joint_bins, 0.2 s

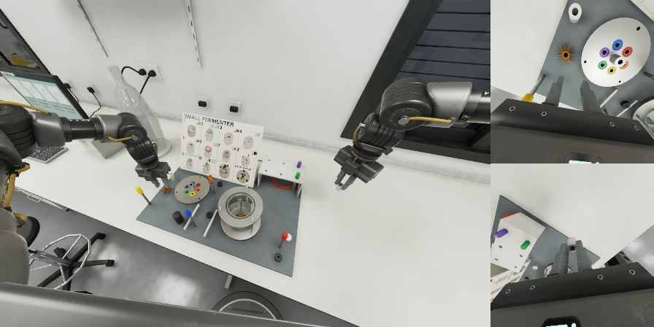R joints 114 39 -117 110 -71 16 32, 496 -279 242, -4 5 -100, -80 -60 0, 16. L joints 100 47 -125 93 -63 6 -42, 519 411 110, -1 0 -100, 6 -100 0, 34. Torso joints 886. Base. Camera 130 9 683, 69 7 -72, 10 -99 0

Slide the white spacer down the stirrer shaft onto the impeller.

125 108 132 136 137 127 143 1 117 122 125 101 137 135 111 78 128 128 128 128
